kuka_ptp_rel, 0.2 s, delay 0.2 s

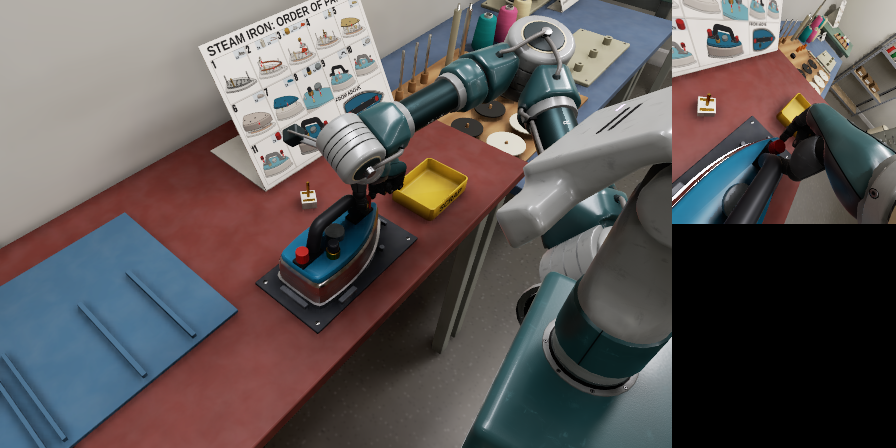R joints 118 53 -111 126 -94 116 -31, 417 -246 104, 1 -3 -100, 11 -99 3, 13, tips 10 27 124, 15 66 126, 6 43 74, -10 40 66, -21 39 60. Torso joints 555. Base. Camera 113 308 707, 38 -57 -72, -83 -56 0

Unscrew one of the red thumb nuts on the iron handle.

PTP_REL {A1 -0.01, A2 -0.06, A3 0.02, A4 -0.01, A5 0.03, A6 0.02, A7 0.04}
GRIP(10.8)
SET_thumb({thumb_x 1.5, thumb_y -0.7, thumb_z 0.7})
